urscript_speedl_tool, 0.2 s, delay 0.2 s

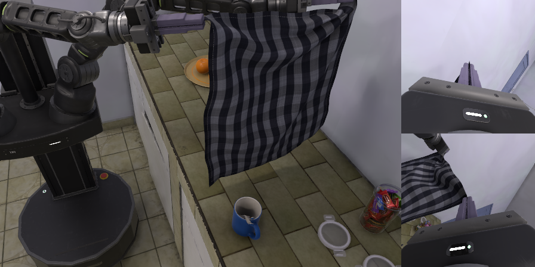R 1 297 638, 96 -19 -21, -20 -98 -4, 1. L 368 298 797, 95 -21 -25, -30 -27 -91, 3. Camera 879, 2 70 72, 100 -2 0

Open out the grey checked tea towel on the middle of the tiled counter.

speedl(in_tool([0.003, 0.003, -0.003, 0.00, 0.00, 0.00]), a=5) # right
rq_move(255) # right
speedl(in_tool([0.003, 0.002, -0.003, 0.00, 0.00, 0.00]), a=5) # left
rq_move(241) # left
